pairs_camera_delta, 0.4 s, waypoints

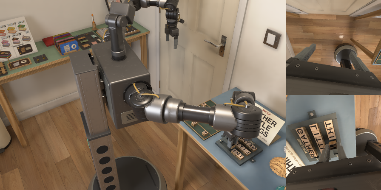R 441 243 1286, 4 78 63, -85 36 -39, 23. L 193 -353 1760, 4 78 63, 36 58 -73, 110. Base. Camera 1070, -4 -77 -63

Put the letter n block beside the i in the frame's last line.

R: position x=+1 y=+18 z=+13 grip=-23 | L: position x=+0 y=+0 z=+0 | base forward=+0 left=+0 turn_left=+0.0
